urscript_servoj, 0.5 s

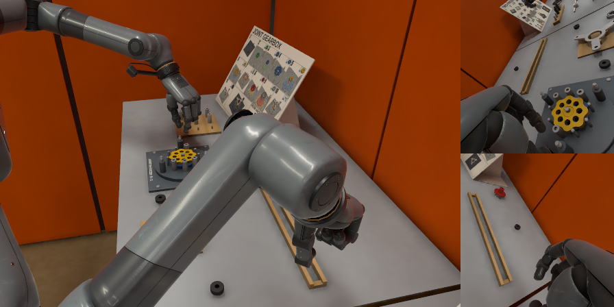R joints 0 38 25 120 54 -93 -12, 479 -441 162, 0 0 -100, 96 28 0, 15, tips 17 24 108, 26 68 109, 6 44 75, -13 40 67. L joints 54 73 -65 115 96 -43 -25, 532 146 93, 0 -2 -100, -34 94 -2, 9, tips 16 -29 124, 25 -64 125, 6 -44 74, -13 -40 67. Torso joints 645. Base. Camera 170 -708 559, 44 73 -52, 86 -51 0
servoj([-0.0014, 0.6553, 0.4428, 2.1016, 0.9381, -1.6178, -0.2039]) # right
rq_move(215) # right
set_thumb([0.017, 0.024, 0.108]) # right
set_index([0.026, 0.068, 0.109]) # right
set_middle([0.006, 0.044, 0.075]) # right
set_ring([-0.013, 0.040, 0.067]) # right
servoj([0.9422, 1.2824, -1.1272, 2.0051, 1.6835, -0.7534, -0.4401]) # left
rq_move(232) # left
set_thumb([0.016, -0.029, 0.124]) # left
set_index([0.025, -0.064, 0.125]) # left
set_middle([0.006, -0.044, 0.074]) # left
set_ring([-0.013, -0.040, 0.067]) # left
set_torso([0.645])
set_base([0.000, 0.000, 0.0000])

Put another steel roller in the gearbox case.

servoj([-0.0005, 0.6563, 0.4429, 2.1012, 0.9384, -1.6184, -0.2035]) # right
set_index([0.025, 0.067, 0.109]) # right
set_middle([0.006, 0.044, 0.074]) # right
servoj([0.9319, 1.3126, -1.1306, 1.7663, 1.5775, -0.6865, -0.1783]) # left
rq_move(233) # left
set_thumb([0.016, -0.028, 0.124]) # left
set_index([0.025, -0.063, 0.125]) # left
set_middle([0.006, -0.044, 0.075]) # left
set_base([0.000, 0.000, 0.0001])
